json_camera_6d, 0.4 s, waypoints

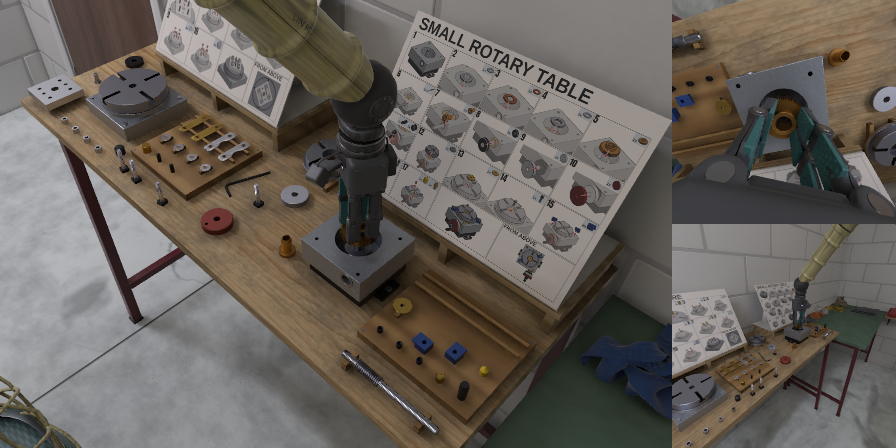R 36 -6 948, 0 70 72, -26 -69 67, 29. Base. Camera 1650, 0 -70 -71
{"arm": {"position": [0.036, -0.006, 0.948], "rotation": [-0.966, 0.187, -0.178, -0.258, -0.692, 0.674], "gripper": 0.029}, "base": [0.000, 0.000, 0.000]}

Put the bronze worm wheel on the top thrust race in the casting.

{"arm": {"position": [0.035, -0.005, 0.948], "rotation": [-0.967, 0.182, -0.180, -0.256, -0.692, 0.675], "gripper": 0.020}, "base": [0.000, 0.000, 0.000]}
